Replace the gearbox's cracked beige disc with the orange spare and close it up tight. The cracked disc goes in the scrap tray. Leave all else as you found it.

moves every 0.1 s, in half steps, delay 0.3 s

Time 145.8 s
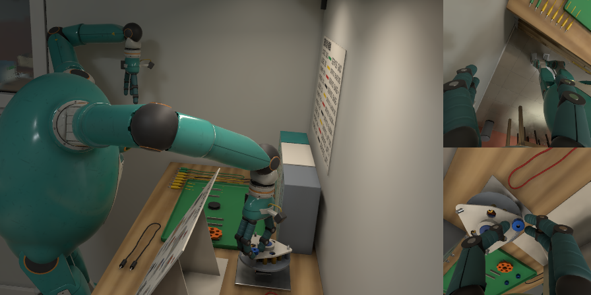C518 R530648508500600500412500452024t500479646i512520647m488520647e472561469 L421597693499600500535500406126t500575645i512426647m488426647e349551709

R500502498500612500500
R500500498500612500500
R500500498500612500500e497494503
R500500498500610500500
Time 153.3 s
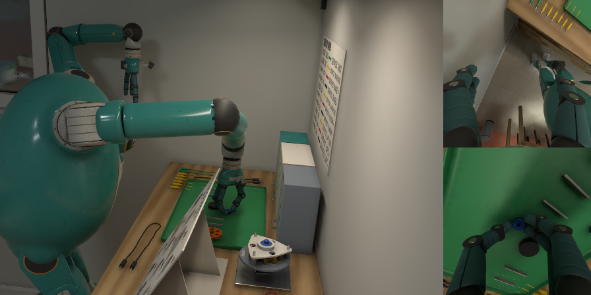C518 R516667604501600500414500448024t500479645i512521647m488520647e504573539 L421597693499600500535500406126t500575645i512426647m488426647e349551709

hold
hold
hold
hold
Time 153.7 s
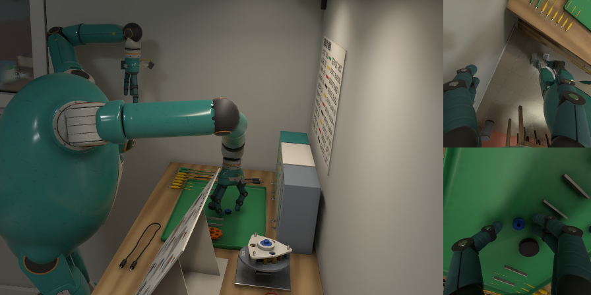C518 R516667604501600500414500448051t500466645i512534646m488534647e504573539 L421597693499600500535500406126t500575645i512426647m488426647e349551709

R500496500
R500484500
R500466498500504500500
R499440488500524500500
R500416473500550500500e492436465
R504404448502570500500e486428442
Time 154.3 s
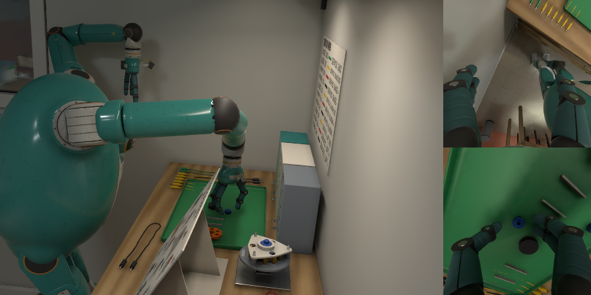C518 R516664604500600500414500449051t500466645i512534646m488534647e504571538 L421597693499600500535500406126t500575645i512426647m488426647e349551709

R511408425502582501500e479434419
R521418407502592501500
R525432396500596502500
R527446389500598502500
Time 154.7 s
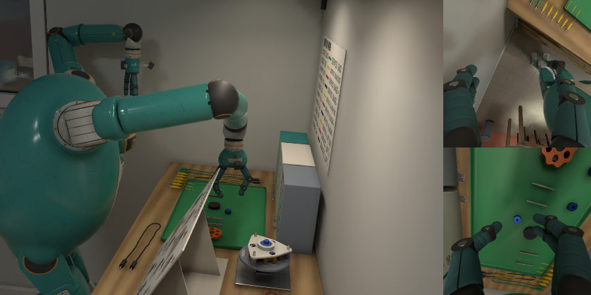C518 R518644594501600501400501495051t500465645i512534646m488534647e501556526 L421597694499600500535500406126t500575645i512426647m488426647e349551709

R531454386500600502500
R534464383500602502500
R534474381502604501500e457490422
R533486379502604500500e454494425
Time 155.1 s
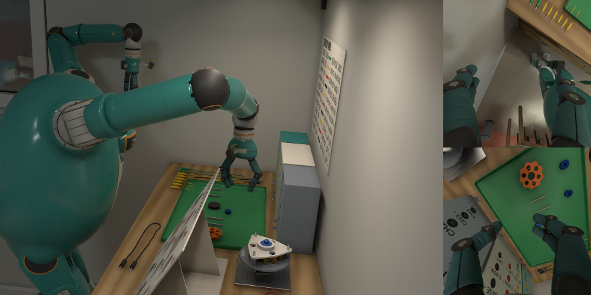C518 R524631570501600501423500564051t500465645i512534646m488534647e493549504 L421597693499600500535500406126t500575645i512426647m488426647e349551709

R533496379500604502500
R535510379500602502500
R533528385502594501500
R527546403502578500500
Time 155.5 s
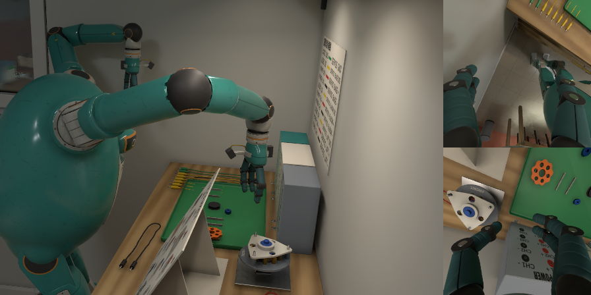C518 R532628543501600502492498600051t500465645i512534646m488534647e484549487 L421597693499600500535500406126t500575645i512426647m488426647e349551709

R518560428500558500500
R510556456500534500500
R505542478500514500500
R500522492
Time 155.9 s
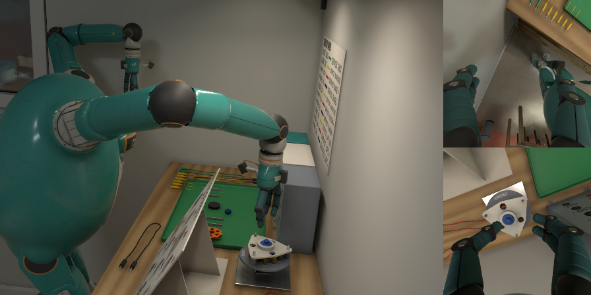C518 R537637522502600503549497587051t500465645i512534646m488534647e479554479 L421597693499600500535500406126t500575645i512426647m488426647e349551709

hold
R500500502500500500500
hold
R500500500
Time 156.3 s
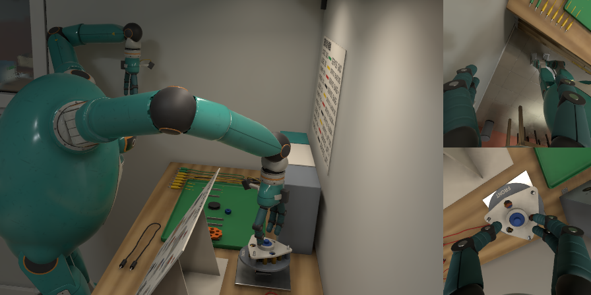C518 R538643519502600503555497584051t500465645i512534646m488534647e479555478 L421597693499600500535500406126t500575645i512426647m488426647e349551709

hold
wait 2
R500514500
R500526498e508498508
R501528498e508502508
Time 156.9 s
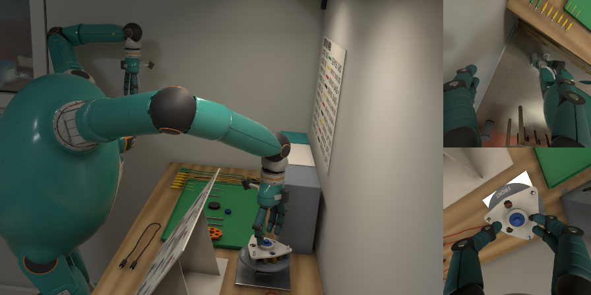C518 R538643519502600503555497584051t500465645i512534646m488534647e480555479 L421597693499600500535500406126t500575645i512426647m488426647e349551709

R502518500
R500512500
hold
hold
